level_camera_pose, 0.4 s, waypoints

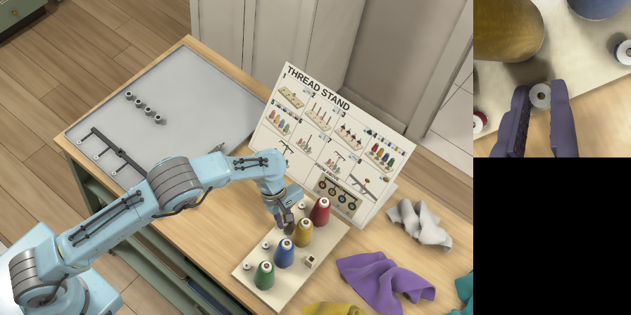R 153 1415 693, 26 88 -39, -83 0 -56, 19. Base. Camera 1464, 2 84 54, 100 -2 0
R538854423526588461417500444019 B500500500

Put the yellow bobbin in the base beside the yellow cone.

R538857423526588461417500444000
